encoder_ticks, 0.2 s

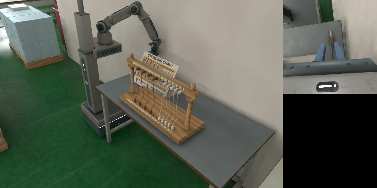R joints 61 56 6 98 10 44 28, 354 -363 118, 2 35 -94, 100 -5 0, 24. Torso joints 607. Base. Camera -932 -1778 977, 53 65 -55, 77 -63 0
2742,2680,2116,3158,2159,2548,2367,24,607,0,0,2048

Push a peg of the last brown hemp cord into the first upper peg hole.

2742,2726,2113,3127,2159,2531,2360,24,607,0,0,2048
